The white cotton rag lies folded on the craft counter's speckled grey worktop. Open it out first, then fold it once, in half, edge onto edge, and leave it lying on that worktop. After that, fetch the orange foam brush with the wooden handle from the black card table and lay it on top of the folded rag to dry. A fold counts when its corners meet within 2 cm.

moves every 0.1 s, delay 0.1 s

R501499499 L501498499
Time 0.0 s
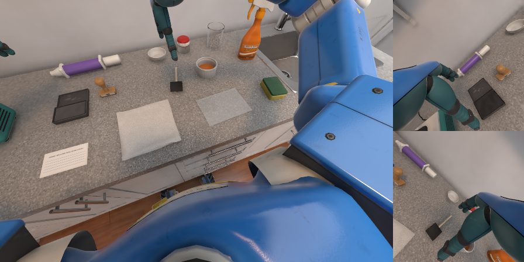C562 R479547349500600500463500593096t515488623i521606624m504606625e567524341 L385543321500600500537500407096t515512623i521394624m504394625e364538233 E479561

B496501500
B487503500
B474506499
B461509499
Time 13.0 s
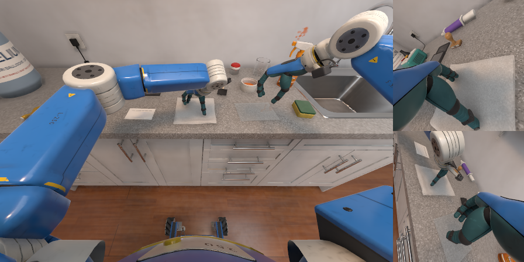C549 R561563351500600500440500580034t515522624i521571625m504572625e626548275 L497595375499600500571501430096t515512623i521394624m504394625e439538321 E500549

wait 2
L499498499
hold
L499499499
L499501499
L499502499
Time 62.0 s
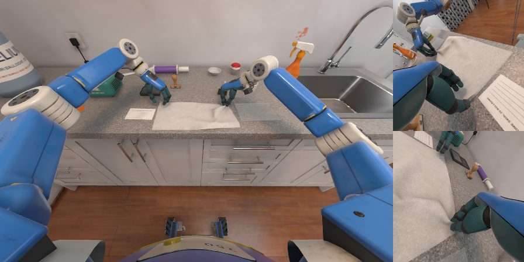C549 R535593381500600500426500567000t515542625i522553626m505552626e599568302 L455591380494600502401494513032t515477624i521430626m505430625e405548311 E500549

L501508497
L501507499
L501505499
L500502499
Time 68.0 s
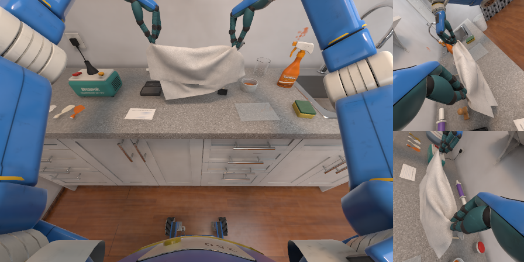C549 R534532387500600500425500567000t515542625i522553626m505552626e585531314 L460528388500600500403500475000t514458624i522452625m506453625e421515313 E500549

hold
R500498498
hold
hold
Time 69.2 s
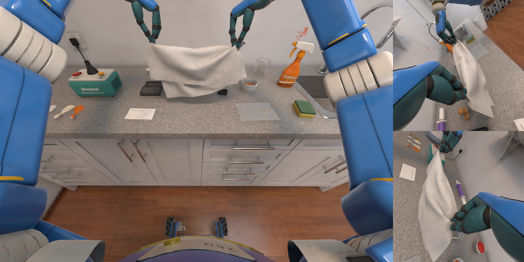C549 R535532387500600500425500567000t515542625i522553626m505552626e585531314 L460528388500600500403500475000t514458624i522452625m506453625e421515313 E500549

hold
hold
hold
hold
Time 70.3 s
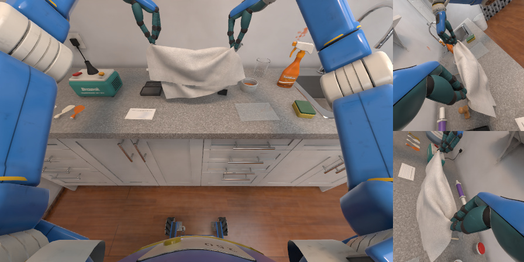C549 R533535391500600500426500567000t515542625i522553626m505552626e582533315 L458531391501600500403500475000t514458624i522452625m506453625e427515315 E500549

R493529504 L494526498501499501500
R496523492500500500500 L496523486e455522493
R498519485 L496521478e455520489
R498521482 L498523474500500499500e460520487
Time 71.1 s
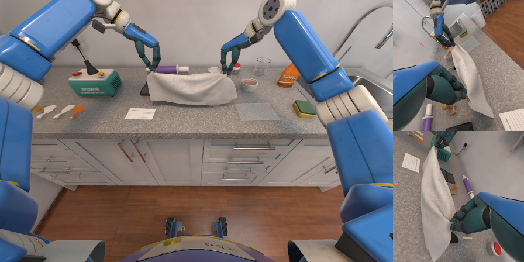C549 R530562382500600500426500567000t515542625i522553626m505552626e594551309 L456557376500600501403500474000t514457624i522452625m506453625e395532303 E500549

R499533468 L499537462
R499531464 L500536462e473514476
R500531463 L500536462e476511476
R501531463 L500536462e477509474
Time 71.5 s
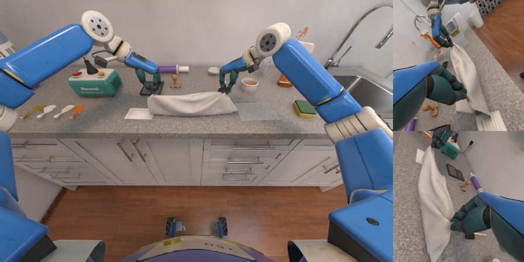C549 R530575370500600501426499567000t515542625i522553626m505552626e604561301 L455571363500600501403500474000t514457624i522452625m506453625e383539293 E500549

R501530462 L500536461
R500526462 L500532461
R499521462 L500526461
R500516463 L500520463
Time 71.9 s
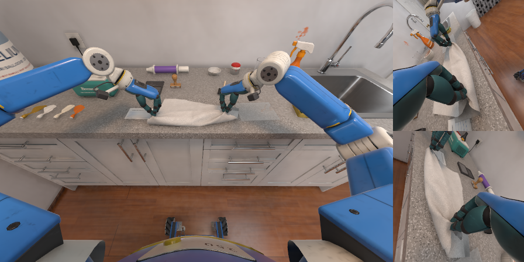C549 R529587353499600501426499567000t515542625i522553626m505552626e611567292 L455586346500600501403500474000t514457624i522452625m506453625e375541282 E500549

R501512466 L500516467
R500509472 L500512472
R500506479 L501509479
R500504487 L501505487
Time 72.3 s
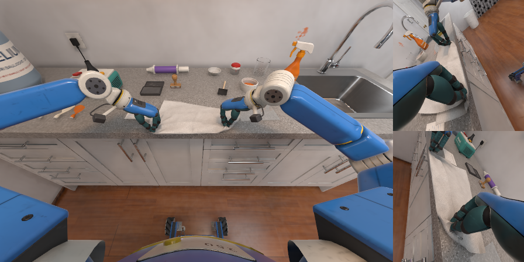C549 R529592343499600500426499567000t515542625i522553626m505552626e616569286 L455591335500600501403500474000t514457624i522452625m506453625e371541275 E500549

R500501494 L500502494
R500500498
hold
hold
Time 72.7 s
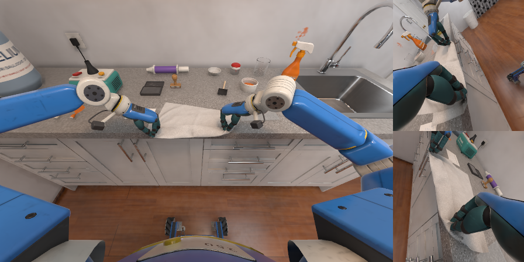C549 R529593341499600500426500567000t515542625i522553626m505552626e616570285 L455593333500600500403500474000t514457624i522452625m506453625e371540274 E500549

hold
hold
hold
L500499500
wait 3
Rt503528487i497481491m500491495 Lt504477489i497517492m498508495
Rt502512494i498494497m500501498 Lt502493496i499502498m498497498
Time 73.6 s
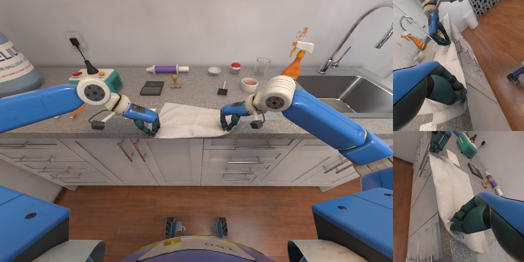C549 R529593341499600500426500567000t515542625i522553626m505552626e616570285 L455593333500600500403500474000t514457624i522451625m506453625e371541274 E500549

Rt501491499i499512501m500511500 Lt501513501i501483502m499479501
Rt500482500i499516500m500516500 Lt502522502i500475501m501475502
Rt501480500i500517499m500514500 Lt501522502i500482501m501485501
Rt500489500i500508499 Li499489499m501490500
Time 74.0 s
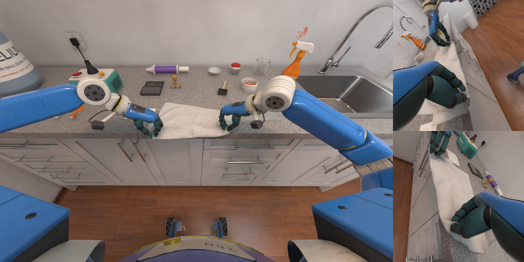C549 R529593341499600500426500567024t515527625i521567626m504566625e616570285 L455593333500600500403500474028t515474625i522431626m504432626e371541274 E500549

Rm500503500
Ri500499500
hold
hold
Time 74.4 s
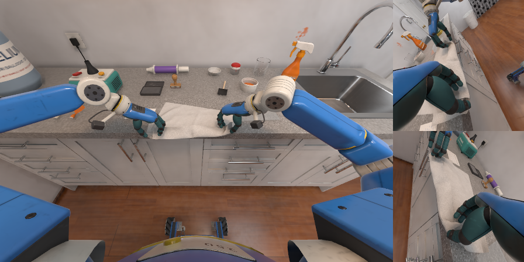C549 R529593341499600500426500567030t515524624i521569625m504569625e616570285 L455593333500600500403500474038t515479625i521427625m504426626e371541274 E500549

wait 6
R500496499 L501496499
R501490499 L501490499
R501482499 L501482499
R501475500 L500475500
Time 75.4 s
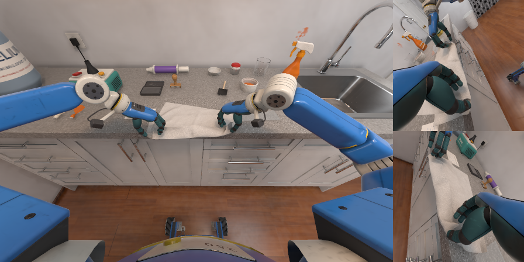C549 R530589341499600500426500567030t515524624i521569625m504569625e616568286 L456589333500600500403500474038t515479625i521427625m504426626e371539274 E500549

R503475503500502500500 L501475506500499500500e504490506
R506480509500506500500 L505480520500498500500
R510490516500510500500 L508489533500496500500
R513497522500512500500 L510497543500495500500
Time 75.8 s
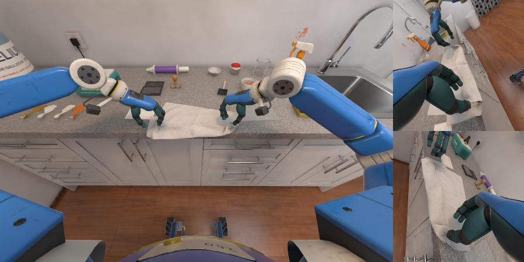C549 R532582346499600500433500574030t515524624i521569625m504569625e616564289 L458582343500600500405500470038t515479625i521427625m504426626e374538281 E500549

R515503523500513500500 L511503546500494500500
R516504523500514500500 L512504547500494500500
R515504522500514500500 L511503546501494500500
R515503522500514500500 L510503546501494500500
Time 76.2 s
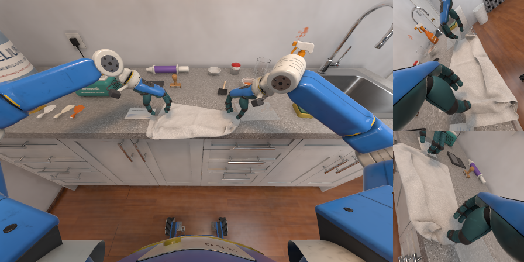C549 R538583354499600500447500585030t515524624i521569625m504569625e615564289 L461583360500600499407500464038t515479625i521427625m504426626e383543294 E500549

R514503521501513499500 L510503544501494501500e527504527
R513503520501512499500 L509503540501495501500e527500525
R511502516500510500500 L508502532501496500500
R508501511500507500500 L505501524501497500500
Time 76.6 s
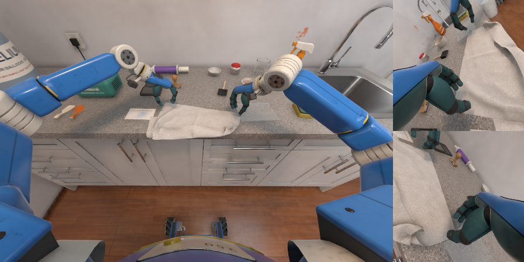C549 R543586363500600499462500593030t515524624i521569625m504569625e614564290 L465586377500600499410500457038t515479625i521427625m504426626e394544303 E500549

R504500506501504500500 L503500514501498500500
R501499502501502500500 L501498506
L500498500501499500500
L499498499
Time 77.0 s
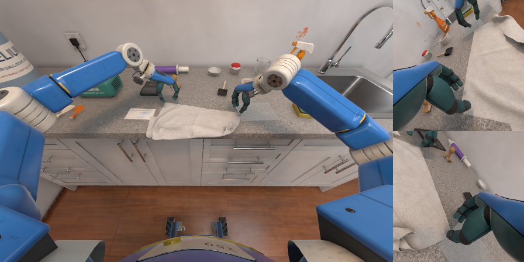C549 R544586365500600500466500594030t515524624i521569625m504569625e613564291 L466586381500600500411500455038t515479625i521427625m504426626e396545306 E500549

hold
hold
R500500498500504500500t500498500i500503500m500503500 L500501499500501500500
R500502496500508500500 L499502499
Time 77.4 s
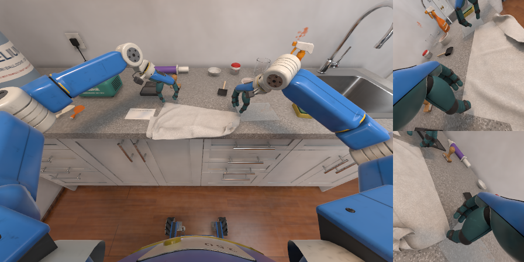C549 R544586364500600500467500595031t515524624i521570625m504570625e613564291 L466586381500600500410500455038t515479625i521427625m504426626e396545306 E500549

R499504494500512500500i500502500 L498504499500502500500
R499505493500515500500 L498504500500503500500
R498506492500517500500 L498506500500503500500
R498506492500516499500 L499506500500503499500
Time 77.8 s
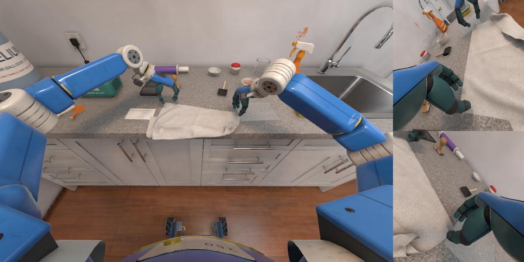C549 R544589362500600500490500599035t515522624i521572625m504572625e612566291 L465589382500600500409500459038t515479625i521427625m504426626e397546306 E500549

R499507494500514499500 L499507499
R499508495500511500500 L499508499500502500500
R500510496500506500500 L499510499
R500509498 L500510499
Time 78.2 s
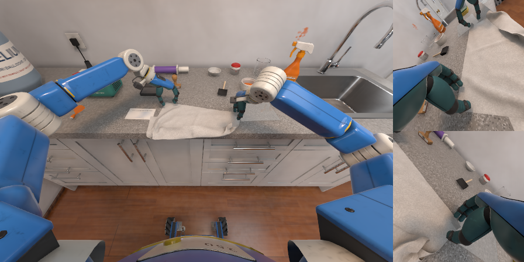C549 R544592360500600500503500600035t515522624i521572625m504572625e611568292 L465592382500600500408500461038t515479625i521427625m504426626e397549306 E500549

R500507499 L500508499
R500505499 L500505499
hold
hold
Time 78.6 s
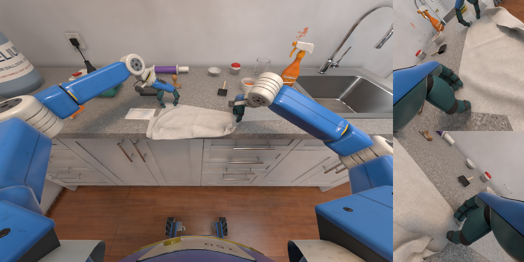C549 R544595360500600500503500600035t515522624i521572625m504572625e611570291 L465595382500600500408500461038t515479625i521427625m504427626e397550306 E500549

hold
R500499499 L499499499
R500500499 L499500499
R500501499 L500501498m499500500
R500501499 L500501498
R500501499
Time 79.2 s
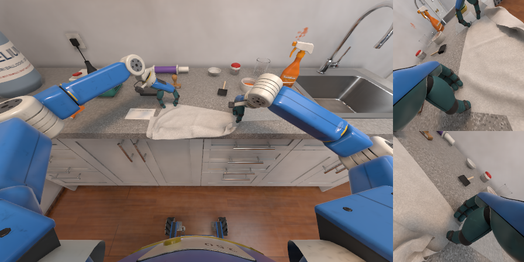C549 R544596360500600500503500600035t515522624i521572625m504572625e611570291 L465595382500600500408500461038t515479625i521427625m504427625e397550306 E500549

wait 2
Rt500504500i500495500m500495500 L500502500t501495500i500505500m501505500
hold
R500501500t500504500i500495500m500495500 Lt500495500i500505500m500505500
Rt500504500i500495500m500495500 Lt500495500i500505500m500505500
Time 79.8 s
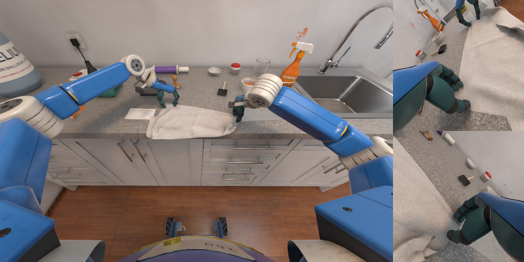C549 R544596361500600500503500600028t515525624i521568625m504568625e611570291 L465595382500600500408500461031t515476625i521431625m504430625e397550307 E500549

Ri500495500m500495500 Lt500495500i500505500m500505500
Rt500503500i500495500m500495500 Lt500495500i500506500m500505500
Rt500504500i500494500m500495500 Lt500495500i500506500m500505500
Ri500494500m500495500 L499501499t500495500i500506500m500506500
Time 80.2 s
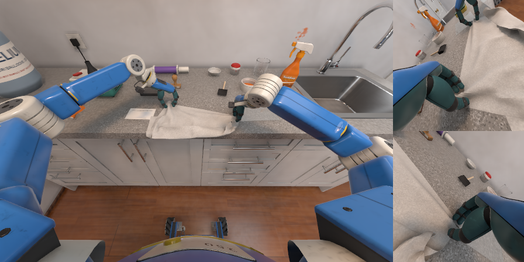C549 R544596361500600500503500600019t515528624i522563626m504562625e611570292 L465595382500600500408500461020t515471625i521437626m504436626e397550307 E500549

R500502499t500504500i499494500m500495500 Lt500495500i500507500m500506500
R500502499t500504500i499493500m500495500 L499502500t500495500i500507500m500506500
Rt500504500i500493499m500495500 Lt500495500i500508499m500506500
Rt500504500i500492499m500495500 Lt500495500i500505499m500506500
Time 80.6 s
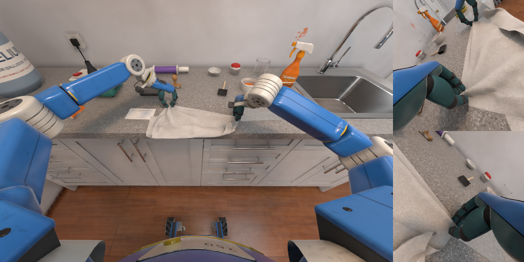C549 R544595361500600501503499600007t515533624i521556626m504556625e611570291 L465595382501600500408501461008t515465625i522442627m504443626e398551307 E500549

Rt500504500i500493499m500495500 Lt500495500i499503499m500506500
R501501499t500504500i500494499m500495500 L498502499t500494500m500506500
Rt499505500i500495498m500495499 Lt500493499m500502499
Rt499505500 Lt500493499
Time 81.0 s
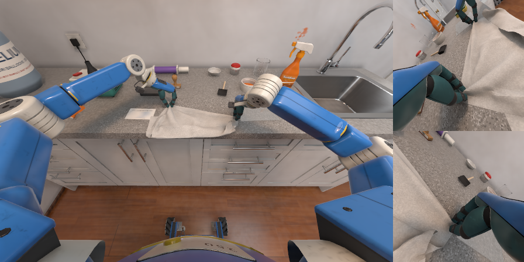C549 R544596361500600500503500600000t516537625i522551626m504550626e611570292 L465595382500600500408500461000t515460625i521445626m504449626e397551306 E500549

Rt499502499i499497499m500499499 Lt500493499
Rt501513495i498490496m500496498 Lt500493498i500506498m500503499
Rt502523490i497483492m500492496 Lt501483493i499513495m500508497
Rt503530487i497479490m501490495 Lt503473487i498520492m501511495
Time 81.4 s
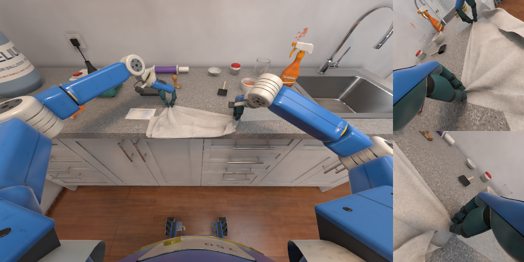C549 R544596361500600500503500600000t515538624i522550625m504547625e611570291 L465595382500600500408500461000t515458625i521444626m504449626e397550306 E500549

Lt503470485i498522490m501511494
R500501500m502493496
Rt504529486 Li494516492
Ri497479489 Li495518491
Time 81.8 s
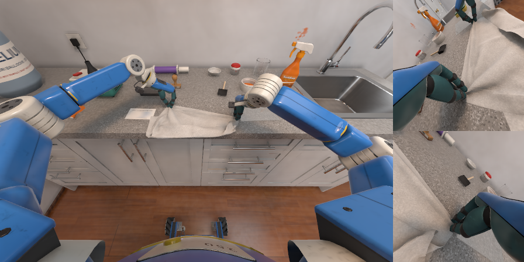C549 R544596361500600500503500600000t515538625i521550625m503545624e611570292 L465595382500600500408500461000t514457625i523448625m503450625e397550306 E500549

R500499500 L500499500
R500494500 L500494499
R499487501i496479490 L500487498
R498478501500500500500 L500478496
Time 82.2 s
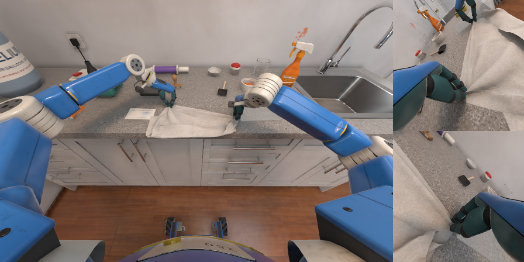C549 R544594361500600500503500600000t515539624i522550626m503545624e611569292 L465593381500600500408500461000t513456624i524449625m503449625e397549306 E500549

R497474501 L500474495
R497474501t503530487m502493496 L500474495
R498478501 L500479496
R499484501 L500484497
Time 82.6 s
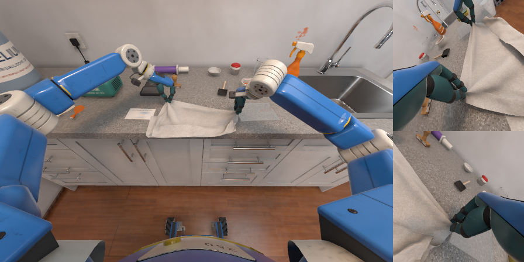C549 R543585362500600500503500600000t515538625i522549625m503544624e609565295 L465585380500600500408500461000t513456624i524449625m503449625e396546306 E500549

R499489500 L500489498
R499494499t503530486i496479489m502493496 L500493499
hold
hold
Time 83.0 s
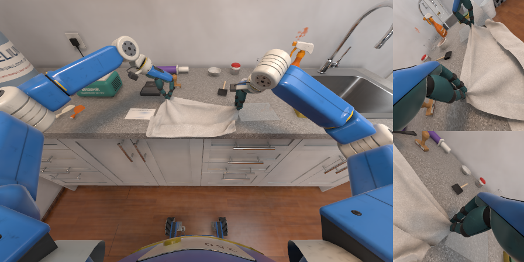C549 R542582362500600500503500600000t515539625i522550626m504545624e608564296 L465581380500600500408500461000t513456624i524449625m503449625e396544306 E500549

hold
hold
R499487501501498500500 L499488496502497500500
R499475502503496500500 L497475494504495500500
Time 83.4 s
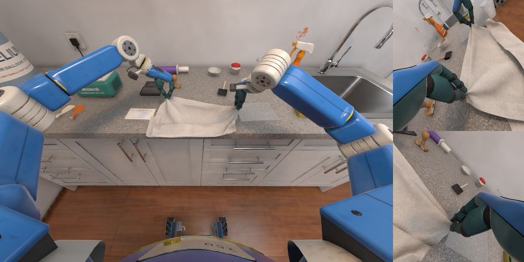C549 R542579362500600501501499600000t515539625i522551626m504545625e608563296 L465579379500600501409500459000t513456624i524449625m503449625e396544305 E500549

R498461504506493499500 L495461491506493500500e487480489
R497454505507491499500 L494454489507491499500e485476486
R497449506508490499500 L494449489508490499500
R498450506508490499500 L494449490507491499500
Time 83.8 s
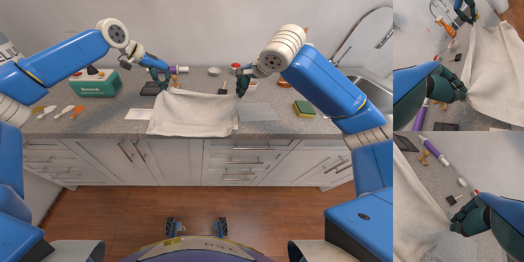C549 R541563365501600509490491599000t515539625i522550626m504545625e608556299 L463563376500599510414505449000t513456624i524449625m503449625e390535300 E500549

R498450509508491500500 L495450493507492499500
R499449511507493500500 L497450497507493499500
R499450513507496500500 L498450501507496500500
R499451514507498499500 L499451504506499500500e508481502
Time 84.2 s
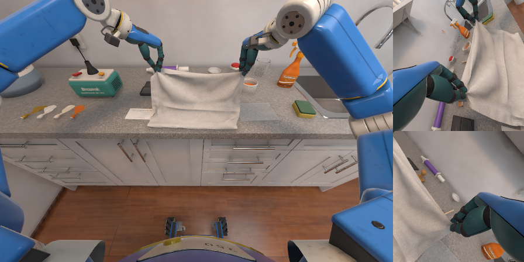C549 R541543370500598519480481596000t515539625i522550626m504545625e605547302 L461543376500598520419512442000t513456624i524449625m503449625e389527297 E500549

R500452516507500500500 L500452507506500500500e511481504
R500452517507500500500 L500452508507500500500e513482506
R500452517507500500500 L500452509507500500500e514482506
R500453518507500500500 L500453511507500500500
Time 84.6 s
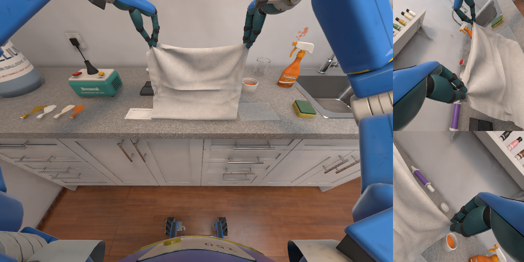C549 R540521379500596529480471594000t515539625i522550626m505545625e599537306 L461521380500596530419517444000t513456624i524449625m503449625e393519298 E500549

R501458523506500500500 L500458517505500500500
R501464530504500500500 L500463525504500500500
R501474535 L501473532
R500483535 L501483534
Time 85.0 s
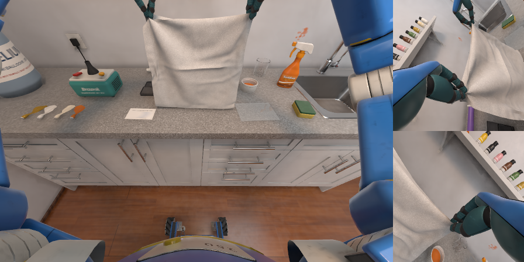C549 R541509390500594533480468592000t515539625i522550626m505545625e591528311 L461509390500594533419520445000t513456624i524449625m503449625e404512304 E500549

R500489528 L501489527
R500492518 L500492518
R501494507502500500500 L499494507
hold
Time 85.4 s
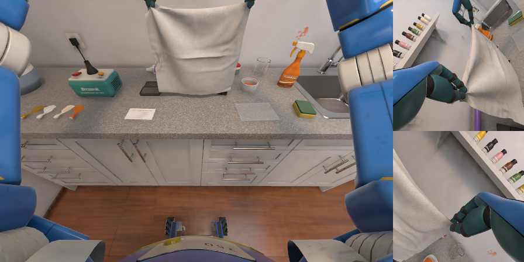C549 R541506399500594534480467592000t515539625i522550626m505545625e584524312 L461506398500594533419520445000t513456624i524449625m503449625e414509308 E500549

R500498498 L500498498
L500499499501499500500
hold
hold
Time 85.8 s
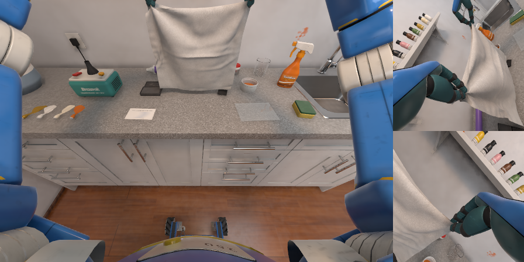C549 R541506399500594534480467592000t515539625i522550626m505545625e585524312 L461506399500594534419520444000t513456624i524449625m503449625e414510308 E500549

hold
hold
L500498497
R500498498
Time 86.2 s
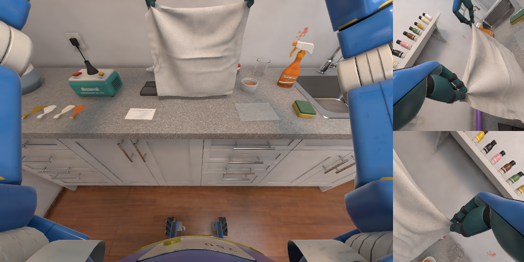C549 R541506399500594534480467592000t515539625i522550626m505545625e585524312 L461505399500594534419520444000t513456624i524449625m503449625e414510308 E500549

hold
L500498498
hold
hold
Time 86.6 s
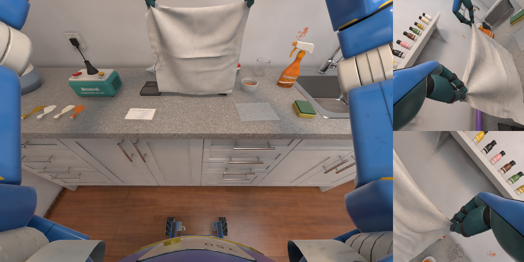C549 R541505399500594534480467592000t515539625i522550626m505545625e585524312 L461505398500594534419520444000t513456624i524449625m503449625e414509308 E500549

hold
hold
hold
hold
